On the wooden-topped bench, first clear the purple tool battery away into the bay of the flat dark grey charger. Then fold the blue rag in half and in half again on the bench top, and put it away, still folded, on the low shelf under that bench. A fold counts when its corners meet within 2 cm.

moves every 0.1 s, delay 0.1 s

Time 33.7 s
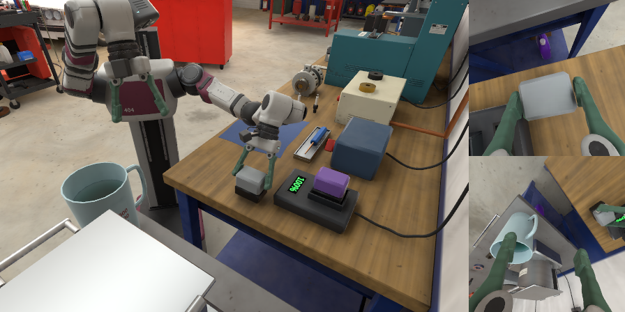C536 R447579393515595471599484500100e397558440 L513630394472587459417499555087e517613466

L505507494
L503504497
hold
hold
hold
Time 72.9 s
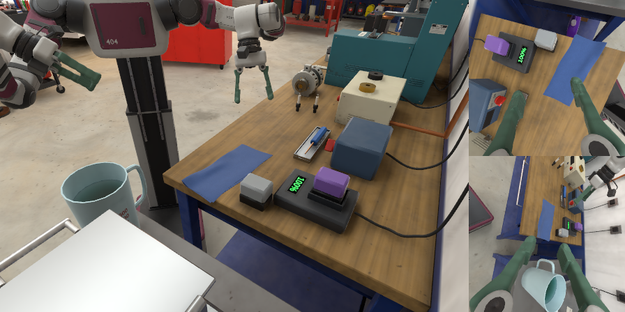C536 R413568419575563517560444443040e347581434 L515592435509592462401505487080e532558509

L488539492505474514500
L483538494507475514500
L479536495507477513500
L477533497508480511500
L477529499508482509500
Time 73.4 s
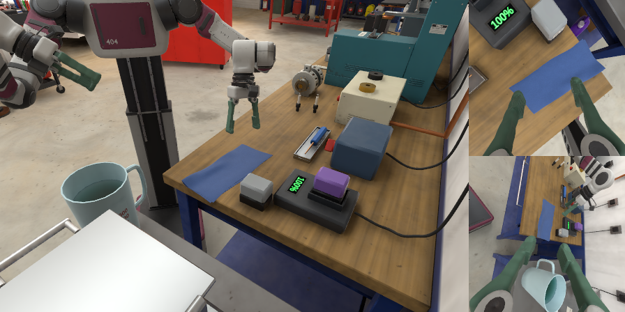C536 R413568419575563517560444443040e347581434 L506613432499597477419486443080e519581499

L478524500508484508500
L479520501507487507500
L482516501506490505500
L486511501505493503500
L491506500503495502500
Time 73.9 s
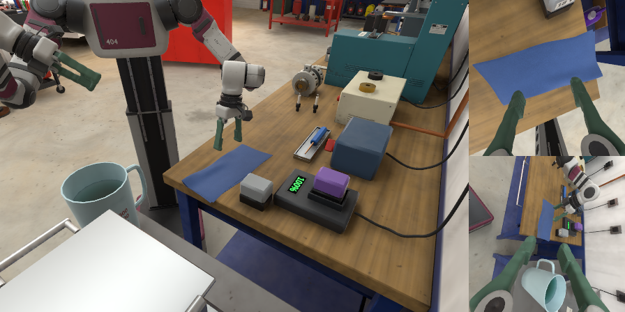C536 R413568419575563517560444443040e347581434 L495624432492599488436486424080e509591493

L496503500
hold
hold
L500517501504501498505
L499534501508502495500
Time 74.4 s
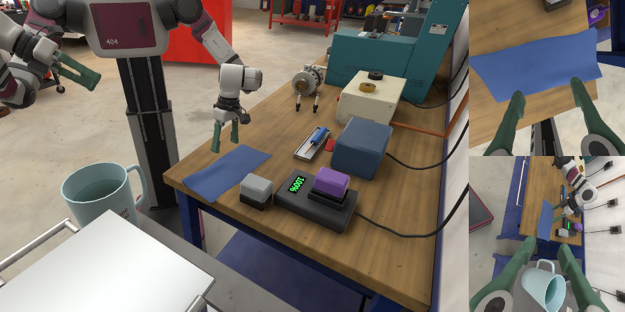C536 R413568419575563517560444443040e348581434 L494628432493599492438489423080e507593492

L498536500508502495500
L498531500506502496500
L499522501
L500513501
L501509501
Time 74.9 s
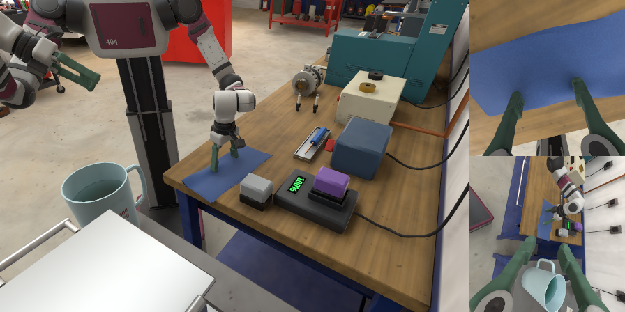C536 R413568419576563517560444443040e347581434 L493642432498600501435500424085e499598491

L500507501
L500504500500500500500
hold
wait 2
L500504500
L500504500500500501490
